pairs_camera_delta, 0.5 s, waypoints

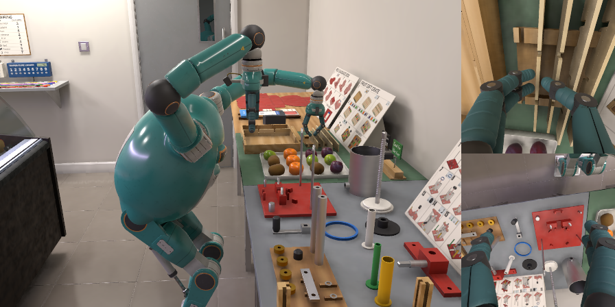R 64 -97 1241, 2 94 33, 6 -33 94, 126, tips 0 -75 146, 12 74 147, -12 74 147. L 389 -98 2008, -6 94 33, 100 4 5, 8, tips 0 13 145, 12 -12 147, -12 -12 146. Base. Camera 629, -2 -94 -33

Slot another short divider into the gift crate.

R: position x=-1 y=+0 z=-1 | L: position x=+0 y=+4 z=+1 rotation rx=+0.0 ry=+0.0 rz=-0.1 grip=-8 thumb thumb_x=+0 thumb_y=-4 thumb_z=+0 index index_x=+0 index_y=+6 index_z=+0 middle middle_x=+0 middle_y=+4 middle_z=+0 | base forward=+0 left=+0 turn_left=+0.0
